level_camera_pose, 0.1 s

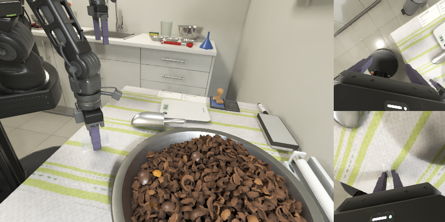R -205 404 457, 0 100 0, 52 0 -86, 20. L -300 154 910, 0 100 0, 56 0 -83, 110. Camera 1177, 4 50 87, 100 -7 0
R449601364500600500552500414020 L425538478500600500556500417110

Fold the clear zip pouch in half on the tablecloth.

R449601364500600500552500414010 L425538477500600500556500417110
